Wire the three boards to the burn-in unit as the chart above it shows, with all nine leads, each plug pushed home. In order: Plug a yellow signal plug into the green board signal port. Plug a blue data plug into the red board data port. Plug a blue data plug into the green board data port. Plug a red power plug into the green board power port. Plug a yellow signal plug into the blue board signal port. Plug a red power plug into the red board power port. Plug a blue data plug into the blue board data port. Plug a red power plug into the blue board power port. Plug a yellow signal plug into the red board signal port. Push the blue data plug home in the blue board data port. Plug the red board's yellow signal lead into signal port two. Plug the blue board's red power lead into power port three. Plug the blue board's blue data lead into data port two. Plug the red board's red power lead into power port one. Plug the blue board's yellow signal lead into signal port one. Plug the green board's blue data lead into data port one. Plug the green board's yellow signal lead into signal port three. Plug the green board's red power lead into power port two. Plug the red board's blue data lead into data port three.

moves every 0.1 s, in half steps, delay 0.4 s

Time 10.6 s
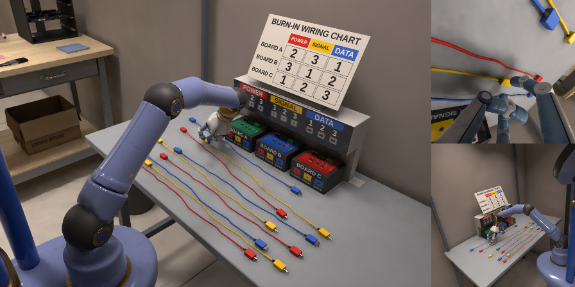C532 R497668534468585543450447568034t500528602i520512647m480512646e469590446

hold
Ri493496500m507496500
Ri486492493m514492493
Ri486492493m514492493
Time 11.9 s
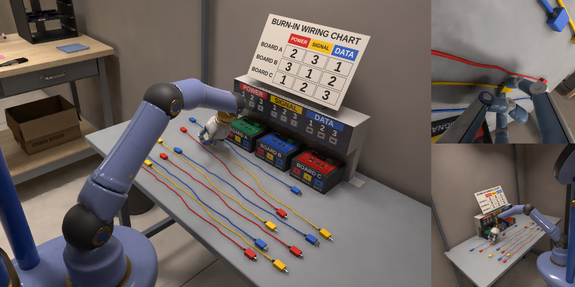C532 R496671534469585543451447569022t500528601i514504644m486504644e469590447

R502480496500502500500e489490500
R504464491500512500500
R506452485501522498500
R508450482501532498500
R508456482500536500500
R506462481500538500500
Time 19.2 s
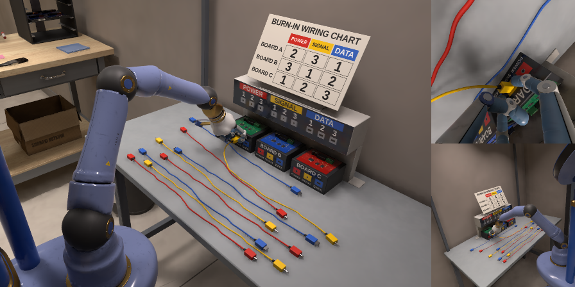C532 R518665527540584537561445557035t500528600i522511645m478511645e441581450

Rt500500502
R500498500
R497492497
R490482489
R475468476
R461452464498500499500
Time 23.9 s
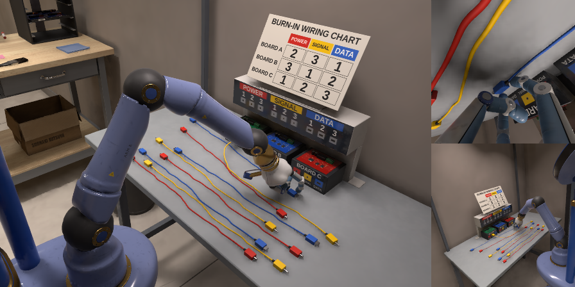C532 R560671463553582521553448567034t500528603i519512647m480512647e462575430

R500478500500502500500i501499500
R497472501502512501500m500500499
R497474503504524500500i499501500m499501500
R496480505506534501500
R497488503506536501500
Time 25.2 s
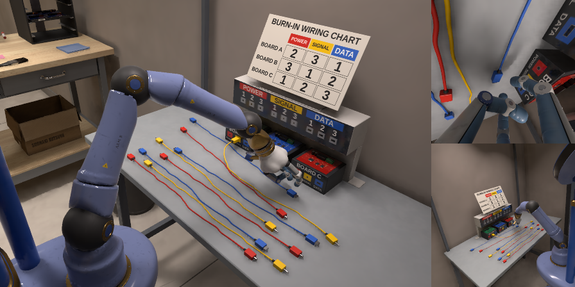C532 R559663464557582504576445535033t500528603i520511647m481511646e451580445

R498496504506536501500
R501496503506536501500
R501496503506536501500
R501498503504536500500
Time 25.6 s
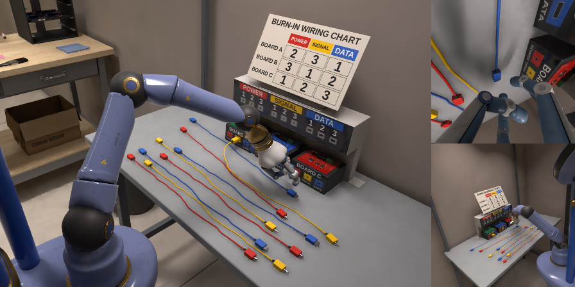C532 R559662464557582492582444510033t500528603i520511647m481511646e447586455

R500498504506538501500
R500496504507536499500e514538523
R502496501507534499500
R502498501506530501500
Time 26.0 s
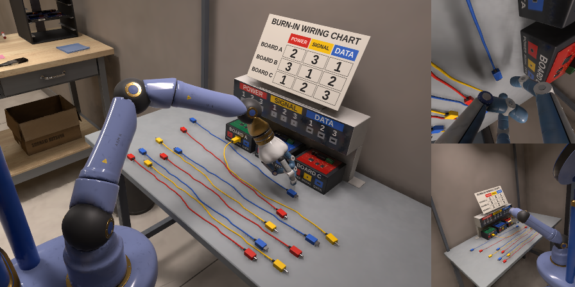C532 R559661465553583482582445484033t500528603i520511647m481511646e447594462

R502498501504524502500
R500498500502518501500
R500498500502512501500
R500498500502506501500
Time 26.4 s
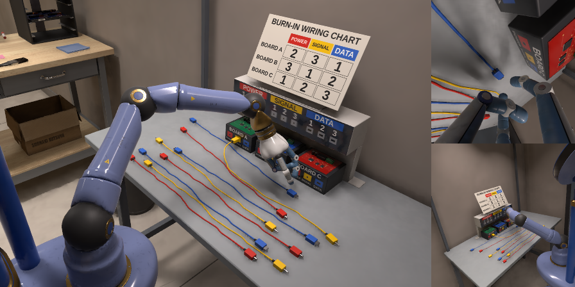C532 R558660465546584471573446458033t500528603i520511647m481511646e451603467

hold
R500500500501502498500
hold
R500500500500500500500
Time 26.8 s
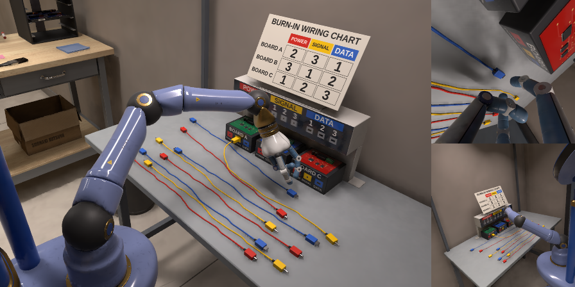C532 R558660465542585468568447449033t500528603i520511647m481511646e453605467

hold
hold
R500508500
R502520501500502500500
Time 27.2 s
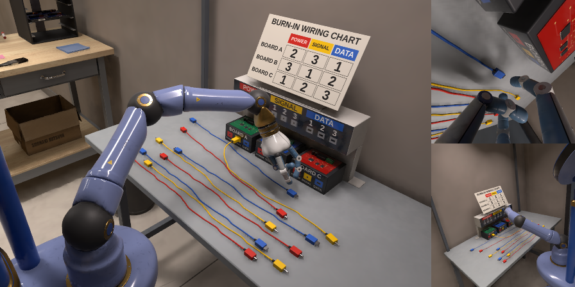C532 R558660465542585467567447447033t500528603i520511647m481511646e453605467

R501534503500506500500
R499544502500506500500
R499542502500504500500
R500532500
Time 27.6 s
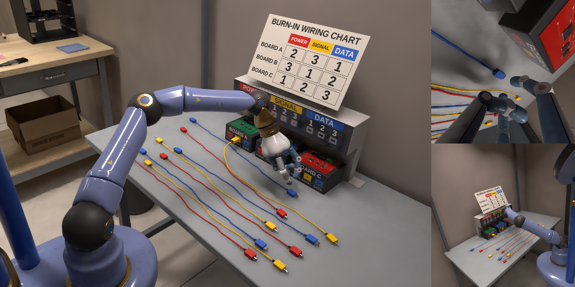C532 R558661465541585467567447447033t500528603i520511647m481511646e453605467

R500520500
R500512500
hold
hold
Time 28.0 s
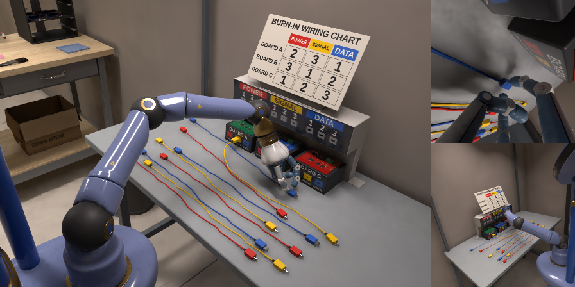C532 R558670466540585466565447445033t500528603i520511647m481511646e454609469

hold
hold
Ri492496500m507496501
Ri486492493m514492493
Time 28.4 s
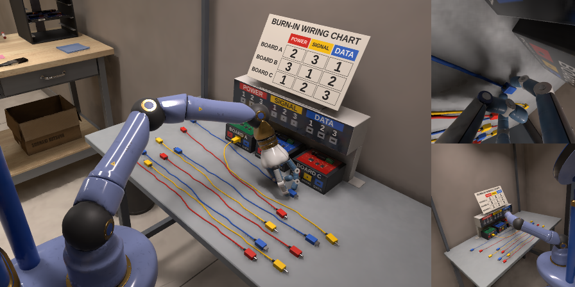C532 R558672466540585466565447445033t500528603i520511647m481511646e454611470

Ri486492493m514492493
Ri486492492m514492492
Ri484496492m516496492
Ri483499492m517498492
hold
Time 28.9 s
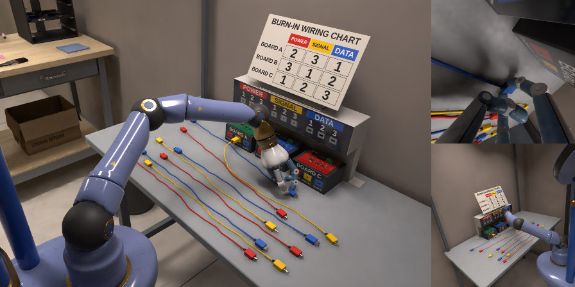C532 R558672466540585466565447445024t500528603i515505644m485506645e454611470

hold
Rt500500499
hold
hold
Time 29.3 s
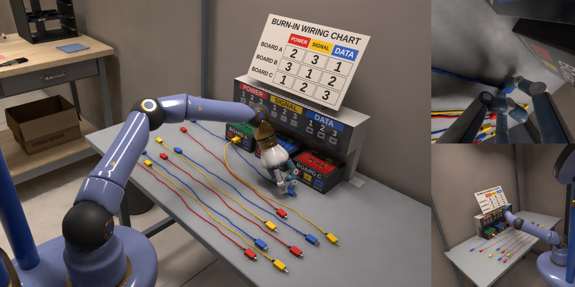C532 R558672466540585466565447445023t500528603i514504644m485505644e454611470

hold
R497492501
R497482503
R491464505500490500500
R486452507500478500500e472464490
R483450508500470500500
R486456507498466499500
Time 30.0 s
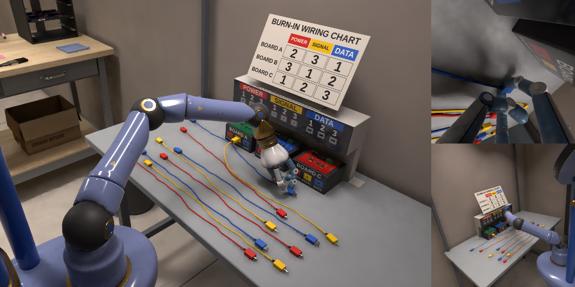C532 R558671466540585466565447445023t500528602i514504644m485505644e454610470

R486462503498462499500
R487466499498462499500
R494472493498464499500
R502478486498464499500
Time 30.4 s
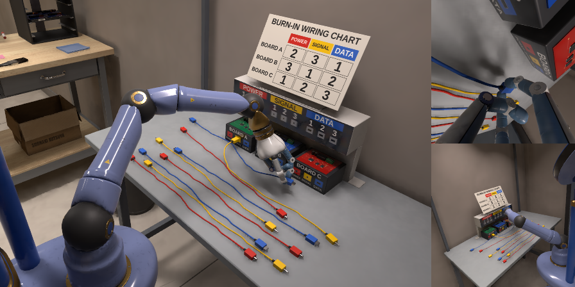C532 R555660468546585475575447460023t500528602i514504644m485505644e447601466

R506486476498464499500
R511494470500464500500
R518500464500462500500
R522504459498462499500
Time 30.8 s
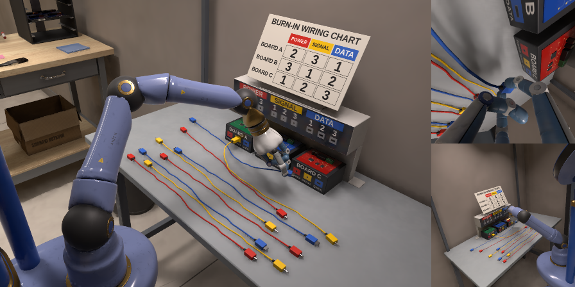C532 R554654467553584488582446482023t500528602i514504644m485505644e443589458

R522506459498464499500
R522508464500464500500
R524510469500462500500e543478440
R526514476500462500500
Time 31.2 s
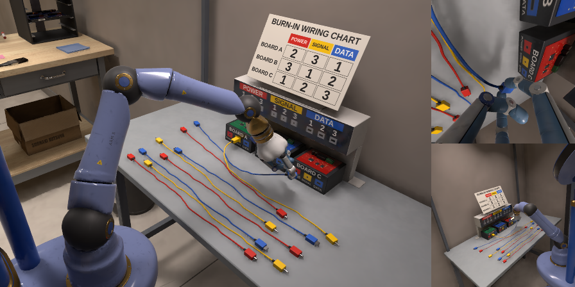C532 R557654461554584500584446503023t500528602i514504644m485505644e445581449

R526516485500462500500
R525518491498462499500
R527520498498462499500
R528522506500462500500
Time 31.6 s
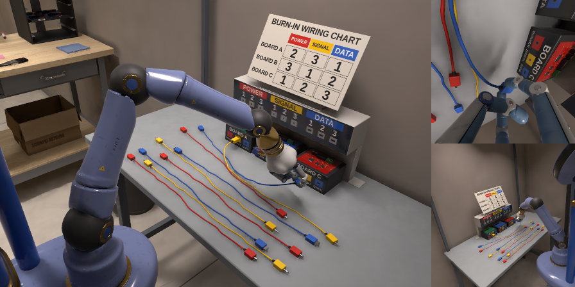C532 R562656454553584514580445526023t500528602i514504644m485505644e453574436

R527522509500464500500
R522522514500468500500
R518518514500476500500
R514514508500482500500
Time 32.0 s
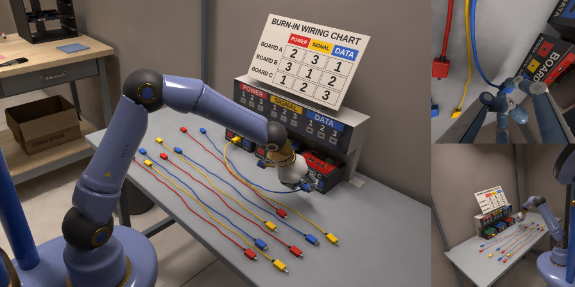C532 R567660454547584527569446548023t500528602i514504644m485505644e463574427

R508508506500488500500
R505506504502492501500
R503502503
R502502501500498500500
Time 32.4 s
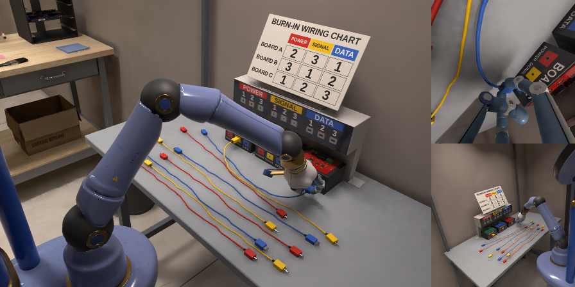C532 R572664457541584536558446561023t500528602i514504644m485505644e472578424

hold
R500500500
hold
hold
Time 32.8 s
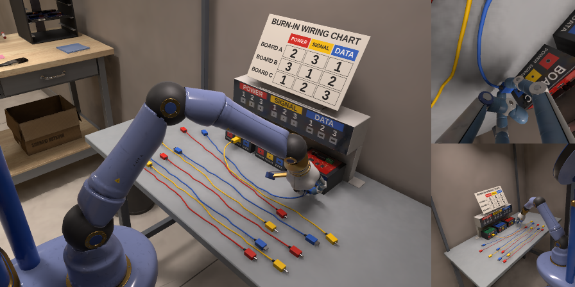C532 R573666458539584539554446564023t500528602i514504644m485505644e475580424

R505498504502502501500
R509496510501504503500
R510494513501504503500
R511494516499504502500
R512496512
R510500511500502500500
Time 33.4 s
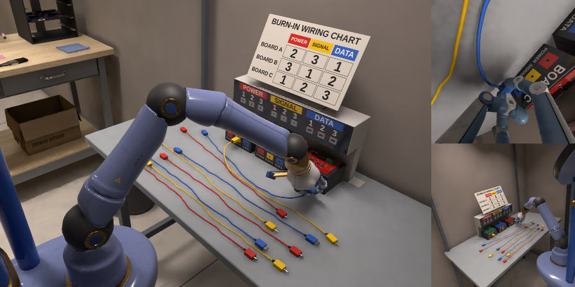C532 R573665458538584539555446563023t500528602i514504644m485505644e475580424

R511500509
R509500510
R509500508
R509500508
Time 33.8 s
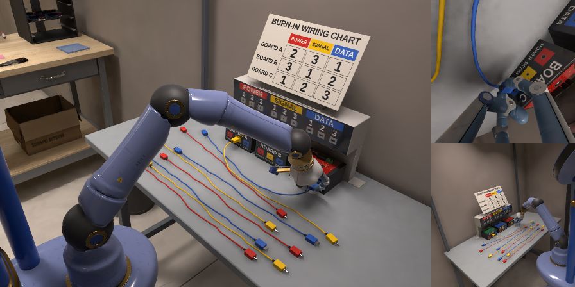C532 R576665461538585537557447562023t500528602i514504644m485505644e477582426

hold
R504502506
hold
hold
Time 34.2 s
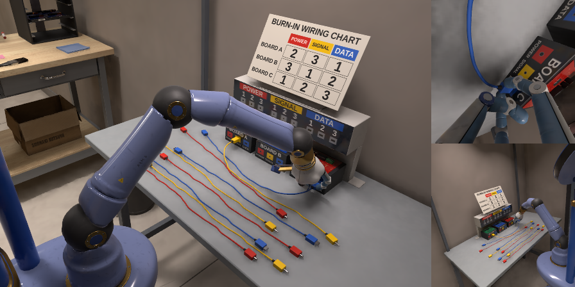C532 R578664462538585537558447562022t500528602i514501643m486503643e478584427

R506502507
R509502510
R513502514
R516502518
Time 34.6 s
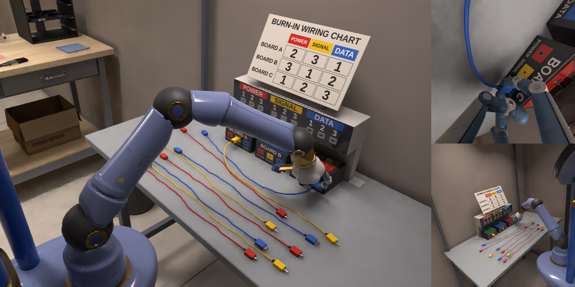C532 R578665463538585537558447562022t500528602i514501642m485502643e478584428

R514504517
R510502511
hold
hold
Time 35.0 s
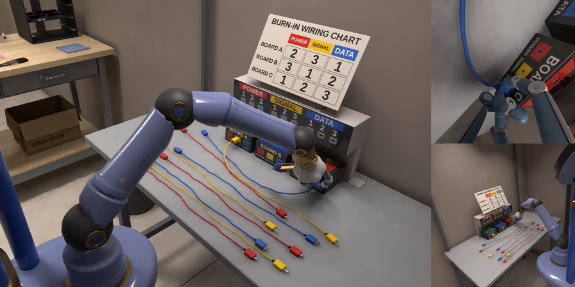C532 R579664464538584537558447562021t500528602i513500642m486500643e479585428

hold
R500500500
R495500496
R493502495
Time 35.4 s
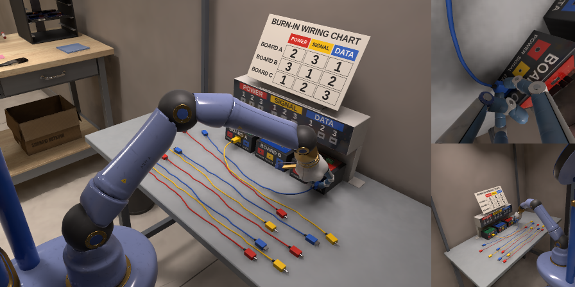C532 R581665465538585537558447562021t500528602i514501642m486500643e481587429

R493500495
hold
hold
hold
Rt500500498i507504499m493504499
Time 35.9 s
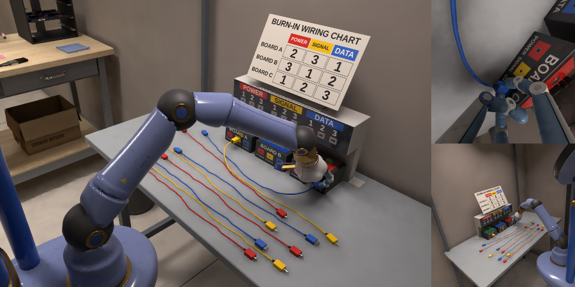C532 R580665465539584537557446562022t500528602i514504644m485503644e480585428

Rt500500499
Ri507504499
Rt500500501i507504500m493505500
Rt500500501i502503502m498504502
Rt500500502i499501503m501503503
